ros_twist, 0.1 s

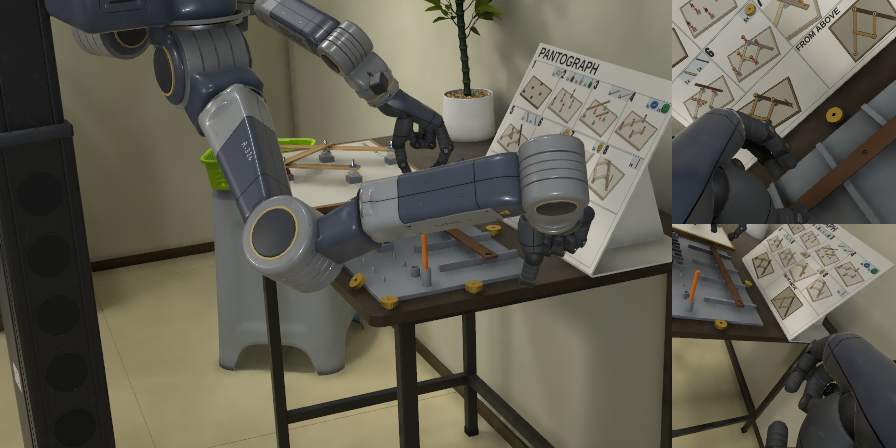R 360 -523 133, 6 30 -95, 70 67 26, 16, tips 18 25 107, 17 68 108, 6 43 74, -10 40 66, -22 39 60. L 508 -6 105, 0 0 -100, -97 25 0, 31, tips 15 -24 125, 24 -69 125, 6 -70 125, -10 -40 66, -22 -39 60. Base. Camera -366 -1539 629, 40 86 -33, 90 -44 -6

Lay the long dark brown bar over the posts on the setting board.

right_twist: {linear: {x: 0.000, y: 0.000, z: 0.000}, angular: {x: 0.00, y: 0.00, z: 0.00}}
right_gripper: {position: 0.016}
right_thumb: {thumb_x: 0.000, thumb_y: 0.000, thumb_z: 0.000}
right_index: {index_x: 0.000, index_y: 0.000, index_z: 0.000}
right_middle: {middle_x: 0.000, middle_y: 0.000, middle_z: 0.000}
right_ring: {ring_x: 0.000, ring_y: 0.000, ring_z: 0.000}
right_little: {little_x: 0.000, little_y: 0.000, little_z: 0.000}
left_twist: {linear: {x: 0.011, y: -0.184, z: -0.031}, angular: {x: 0.01, y: 0.03, z: 0.37}}
left_gripper: {position: 0.031}
left_thumb: {thumb_x: 0.000, thumb_y: 0.000, thumb_z: 0.000}
left_index: {index_x: 0.000, index_y: 0.000, index_z: 0.000}
left_middle: {middle_x: 0.000, middle_y: 0.000, middle_z: 0.000}
left_ring: {ring_x: 0.000, ring_y: 0.000, ring_z: 0.000}
left_little: {little_x: 0.000, little_y: 0.000, little_z: 0.000}
cmd_vel: {linear: {x: 0.000, y: 0.000}, angular: {z: 0.00}}
